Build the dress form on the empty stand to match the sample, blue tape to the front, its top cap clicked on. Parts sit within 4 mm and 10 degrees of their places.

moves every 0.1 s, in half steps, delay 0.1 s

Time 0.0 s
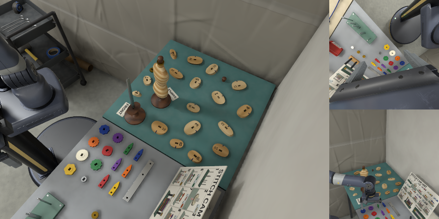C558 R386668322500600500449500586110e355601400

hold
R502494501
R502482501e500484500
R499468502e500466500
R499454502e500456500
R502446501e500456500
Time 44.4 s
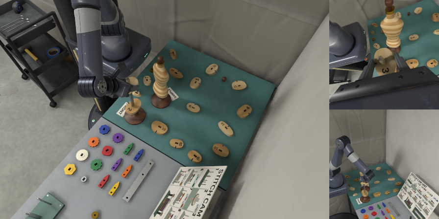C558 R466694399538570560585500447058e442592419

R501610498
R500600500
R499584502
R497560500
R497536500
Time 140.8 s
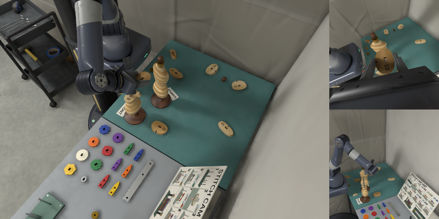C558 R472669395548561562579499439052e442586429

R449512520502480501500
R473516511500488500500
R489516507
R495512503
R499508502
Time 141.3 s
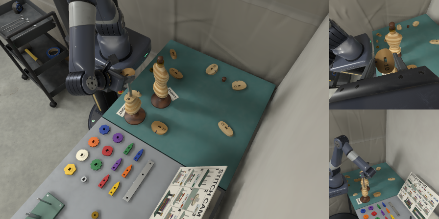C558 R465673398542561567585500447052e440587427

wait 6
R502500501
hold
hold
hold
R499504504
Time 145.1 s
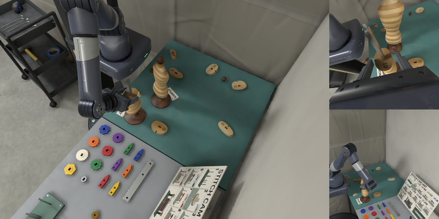C558 R465701394542562566585500447066e441600408

R583490436495508503500
R606502459495512503500
R620510489496514502500
R619514517497516500500
R617520536499516502500
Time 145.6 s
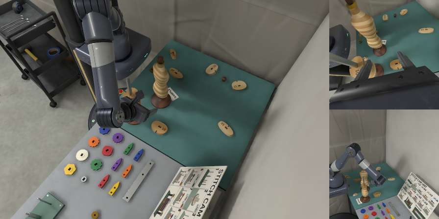C558 R490700383545565560580500440075e454602407

R616522543500516500500
R616524548498518499500
R612526553498518499500
R611528555499516502500
R609528553499516502500
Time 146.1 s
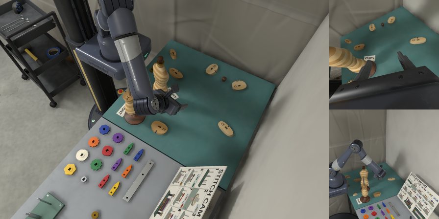C558 R521707395553566553570500429075e469602412

R608528555498518499500
R605528555498518499500
R601530557499518502500
R602532562499520502500
R596532563499520502500
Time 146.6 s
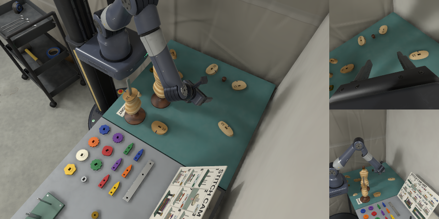C558 R550715409560567543558500419075e486605420

R598530564499520502500
R599532566497520500500
R598534567499520502500
R595536567497522503500
R593536566497522503500
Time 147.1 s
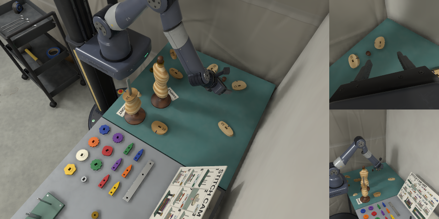C558 R578724427565569531543501410075e503612433

R584540565499522502500
R573540559499520502500
R552536547499516502500
R535530533499510502500
R519524518500506500500
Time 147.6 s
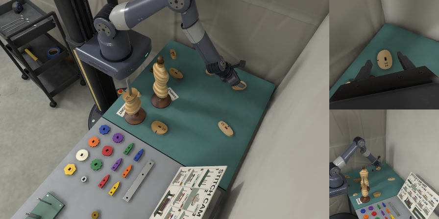C558 R597734442568571519527500404075e515621445

R508520509
R500510503
R496506502
R497502500
R497500500
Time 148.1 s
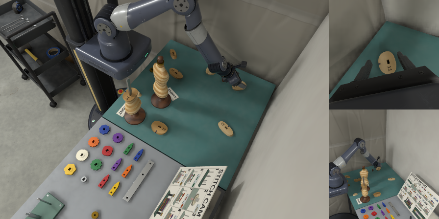C558 R599738444568571518525500403075e517624446

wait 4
R496498499
R494496498
hold
hold
hold
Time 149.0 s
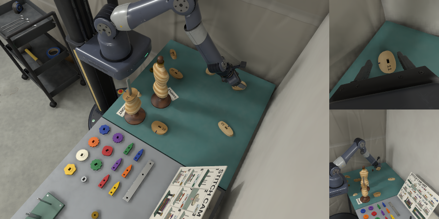C558 R599738443569571518525500403075e517624446

R504520501500502500500
R509538502
R506536502
R500524500
R498514499
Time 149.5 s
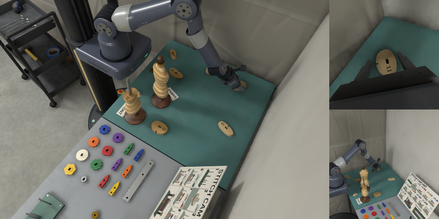C558 R601746444568571518524500403075e520630445

R498506499
hold
R497500500
hold
R497498500500500500478
hold
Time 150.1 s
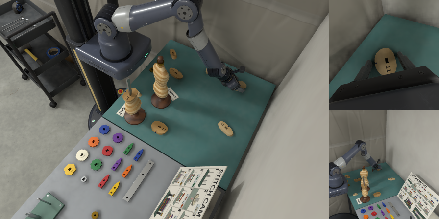C558 R601747444569571517524500403074e521631445

hold
hold
hold
hold
R497488500500500500494
R497470500
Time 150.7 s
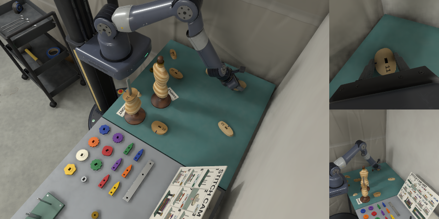C558 R601746444568571517524500403057e521631445

R493446496
R485424490500496500500
R478424486
R478440486500496500500
R485464490500496500500
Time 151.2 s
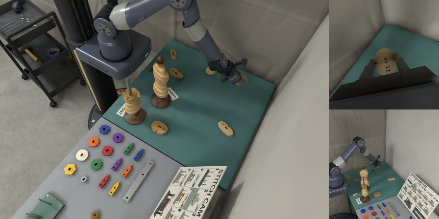C558 R597730441568571519527500404057e513618445

hold
hold
hold
hold
R485482496500498500500
R471464488500494500500
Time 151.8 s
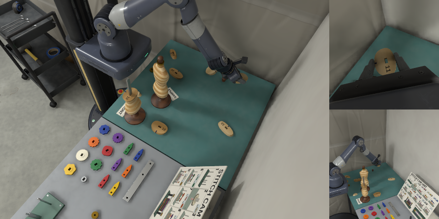C558 R596727440568571520528500404057e511615445

R447450476500488500500
R426444466500484500500
R409440462500482500500
R400440463500482500500
R398440463500482500500
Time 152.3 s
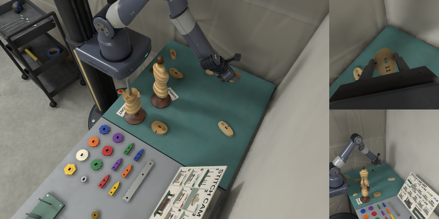C558 R579714433565571528540500408057e495601439

R399442462502482501500
R396442459502480501500
R393442456500480500500
R393444456500482500500
R394448458502484501500
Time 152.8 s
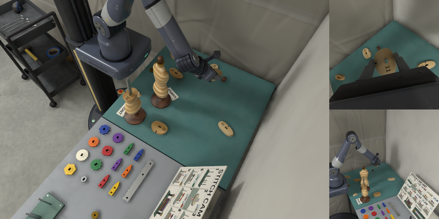C558 R551698422560571538554499416057e475590436

R396446459502484501500
R397444460500482500500
R396444462500482500500
R396444462500484500500
R396444462500484500500
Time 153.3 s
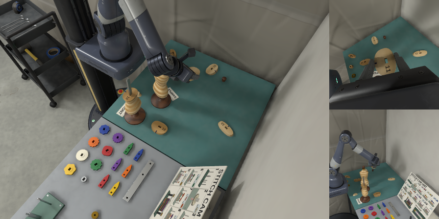C558 R521682410553570547567499426057e459584437

R393444465500484503500
R390450472500484503500
R386456477500482500500
R382466481500482500500
R377476485502482501500
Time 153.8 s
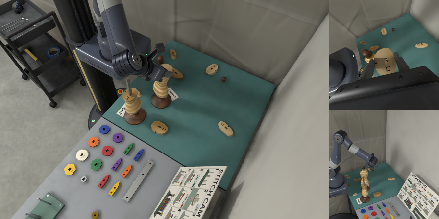C558 R494670403546571554576499435057e448582439

R384492488502482501500
R397506489500484500500
R421514491500488500500
R446518493502492501500
R469518497502494501500
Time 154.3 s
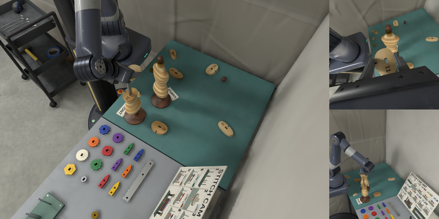C558 R466671400539570560584500446057e442583435

R486514498
R494510500
R497508500
hold
hold
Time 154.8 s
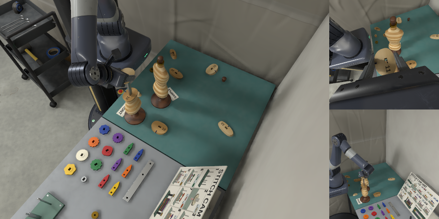C558 R464674399538570560585500447057e441584433

hold
hold
hold
R502500501
R503500503
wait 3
R499504502
R500510503
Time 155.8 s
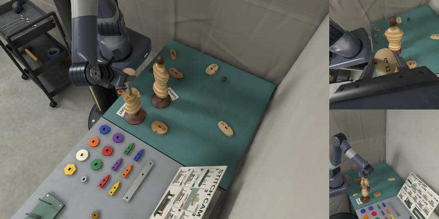C558 R464674400538570560585500447057e441584433

R500516503
R500520503
R500518500
R500514500
R500508500
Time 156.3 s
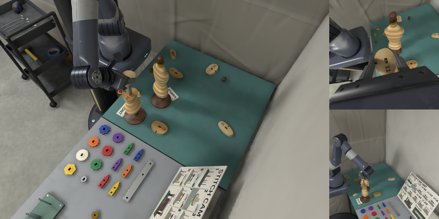C558 R465678400538570560585500447057e441585431

hold
hold
hold
R500530503
R500564503
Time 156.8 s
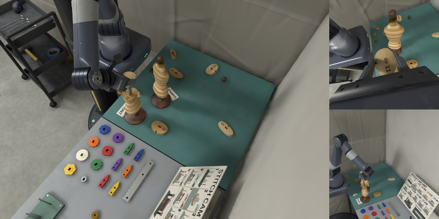C558 R465684400538570560585500447057e441586429

R502586501
R500588500
R499566502
R499542502497500500500
R500522500
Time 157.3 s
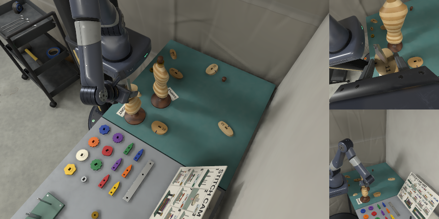C558 R465701400538571560585500447057e442593417

R500510500500500500515
R500504500500500500514
hold
hold
hold
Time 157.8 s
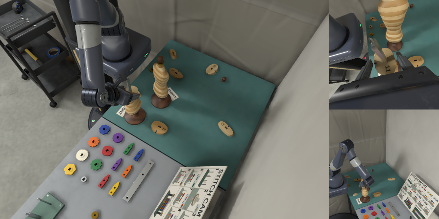C558 R465702400537571560585500447071e442594416

hold
R495484488
R492468469500498500500
R511464447500496500500
R539472429500494500526
R572494433500494500500
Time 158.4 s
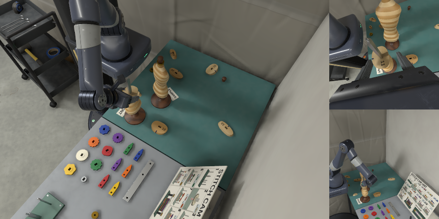C558 R467696389536571561586500450071e443595414

R596518455
R599546497501502498500
R586570525503506497500
R558594518501508498500
R534610494
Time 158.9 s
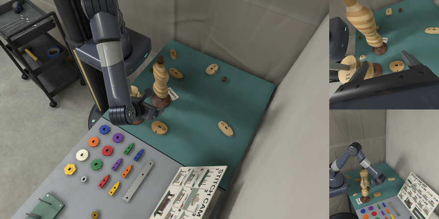C558 R490710386537570562586500448097e456606404

R524610478497504500500
R521604476497504500500
R516582482497504500500
R509558489
R504538498
